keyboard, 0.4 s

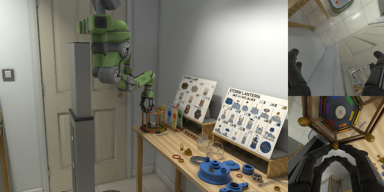R 24 456 1704, -6 99 -16, 92 0 -39, 10, tips 18 -14 146, 18 13 145, -18 4 146, -18 -6 146. L -153 337 2198, 0 100 0, -99 0 14, 126, tips 18 96 131, 18 -96 133, -18 -97 133, -18 96 132. Base. Camera 1431, 0 20 98, 100 -2 0

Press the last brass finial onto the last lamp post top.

R> z11 thumb 0 -17 4 index 0 22 7 middle 0 25 9 ring 0 -24 8 L> x1
